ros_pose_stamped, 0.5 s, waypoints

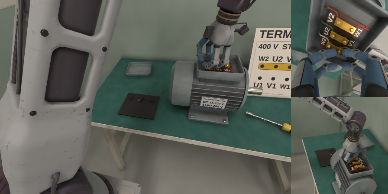R 797 -284 230, 4 16 -99, -89 -45 -11, 12, tips 19 -14 131, 18 14 131, -18 13 131, -18 -13 130. Base. Camera 275 -215 535, 70 23 -68, 25 -96 -7
pose: {position: {x: 0.7970, y: -0.2839, z: 0.2298}, orientation: {x: -0.851, y: 0.519, z: 0.027, w: 0.080}}
gripper: {position: 0.0121}
thumb: {thumb_x: 0.0188, thumb_y: -0.0138, thumb_z: 0.1309}
index: {index_x: 0.0184, index_y: 0.0143, index_z: 0.1307}
middle: {middle_x: -0.0184, middle_y: 0.0131, middle_z: 0.1305}
ring: {ring_x: -0.0184, ring_y: -0.0132, ring_z: 0.1304}
base: {forward: 0.0000, left: 0.0000, turn_left: 0.000}

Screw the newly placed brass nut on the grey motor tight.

pose: {position: {x: 0.7874, y: -0.2976, z: 0.2300}, orientation: {x: -0.989, y: 0.095, z: 0.079, w: -0.087}}
gripper: {position: 0.0122}
thumb: {thumb_x: 0.0188, thumb_y: -0.0137, thumb_z: 0.1309}
index: {index_x: 0.0184, index_y: 0.0141, index_z: 0.1310}
middle: {middle_x: -0.0184, middle_y: 0.0132, middle_z: 0.1306}
ring: {ring_x: -0.0184, ring_y: -0.0132, ring_z: 0.1305}
base: {forward: 0.0001, left: 0.0000, turn_left: 0.000}
